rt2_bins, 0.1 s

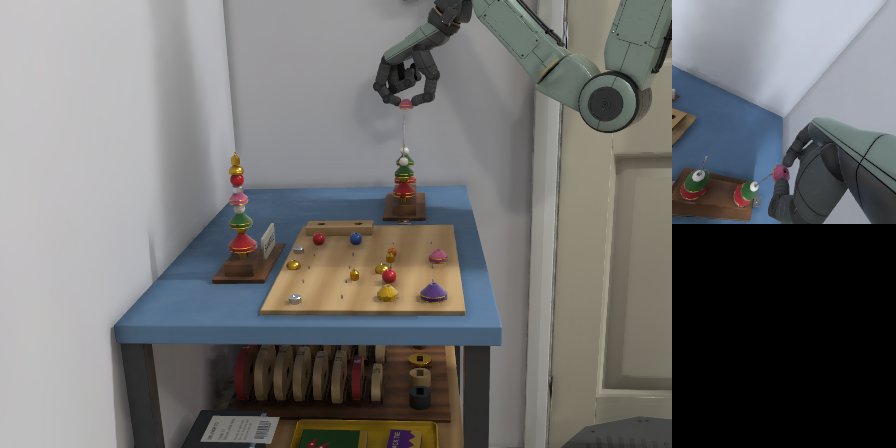R 550 -139 951, 0 0 -100, 98 -18 0, 11, tips 22 35 129, 24 75 131, 8 54 76, -13 52 68. Base. Camera 276 1308 1155, 27 -92 -29, -96 -27 -4

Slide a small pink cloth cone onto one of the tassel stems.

0 129 130 128 128 128 128 255 128 128 128 128 128 128 128 128 128 128 128 128 128 128 128
